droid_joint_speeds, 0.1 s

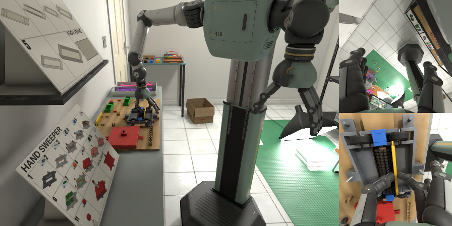R joints 65 88 -113 115 -48 -16 -25, 252 -449 865, -6 4 -100, -72 69 7, 2, tips 0 -10 144, 23 83 143, 0 9 146, -23 78 145. L joints -30 133 20 119 -57 23 -125, 455 359 1159, 0 0 -100, 0 -100 0, 126, tips 0 76 145, 23 -74 147, 0 -74 147, -23 -74 147. Torso joints 882. Base. Camera 1032 502 1400, -66 -63 -41, -69 72 0

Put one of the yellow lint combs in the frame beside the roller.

[0.00, 0.00, 0.00, 0.00, 0.00, 0.00, 0.00, 0.98, 0.000, -0.010, 0.000, 0.000, 0.000, 0.000, 0.000, 0.011, 0.001, 0.000, 0.000, 0.000, 0.00, 0.00, 0.00, 0.00, 0.00, 0.00, 0.00, 0.00, 0.000, 0.000, 0.000, 0.000, 0.000, 0.000, 0.000, 0.000, 0.000, 0.000, 0.000, 0.000, 0.000, 0.000, 0.000, 0.00]
